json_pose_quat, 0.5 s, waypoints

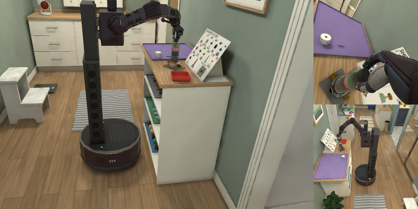R 483 -101 1069, -1 0 -100, 68 74 -1, 42, tips 12 12 105, 20 66 105, 6 67 106, -8 34 52, -18 33 47. Base. Camera -31 -1793 1463, 20 86 -46, 98 -21 5
{"arm": {"position": [0.483, -0.101, 1.069], "rotation": [0.002, -0.362, -0.932, 0.002], "gripper": 0.042, "thumb": [0.012, 0.012, 0.105], "index": [0.020, 0.066, 0.105], "middle": [0.006, 0.067, 0.106], "ring": [-0.008, 0.034, 0.052], "little": [-0.018, 0.033, 0.047]}, "base": [0.000, 0.000, 0.000]}

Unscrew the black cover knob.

{"arm": {"position": [0.485, -0.099, 1.069], "rotation": [0.001, -0.778, -0.628, 0.003], "thumb": [0.013, 0.012, 0.105], "middle": [0.006, 0.067, 0.105], "ring": [-0.008, 0.034, 0.054], "little": [-0.018, 0.033, 0.049]}}
